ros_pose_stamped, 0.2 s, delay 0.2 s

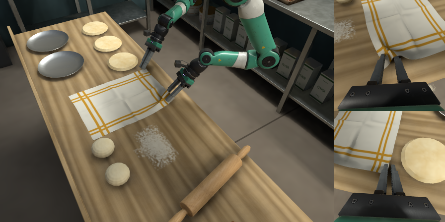R 201 -138 23, 65 16 -74, 13 -99 -9, 9. L 213 113 22, 66 -18 -73, -23 -97 4, 25. Base. Camera 665 839 825, -36 -59 -72, -85 53 0
right_pose: {position: {x: 0.2013, y: -0.1381, z: 0.0226}, orientation: {x: -0.932, y: -0.046, z: -0.353, w: 0.067}}
right_gripper: {position: 0.0090}
left_pose: {position: {x: 0.2128, y: 0.1129, z: 0.0215}, orientation: {x: 0.924, y: -0.103, z: 0.363, w: 0.060}}
left_gripper: {position: 0.0253}
base: {forward: 0.0000, left: 0.0000, turn_left: 0.000}

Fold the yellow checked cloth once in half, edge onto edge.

right_pose: {position: {x: 0.2012, y: -0.1380, z: 0.0227}, orientation: {x: -0.932, y: -0.046, z: -0.353, w: 0.067}}
right_gripper: {position: 0.0340}
left_pose: {position: {x: 0.2128, y: 0.1132, z: 0.0215}, orientation: {x: 0.924, y: -0.102, z: 0.363, w: 0.060}}
left_gripper: {position: 0.0333}
base: {forward: 0.0003, left: 0.0001, turn_left: 0.000}
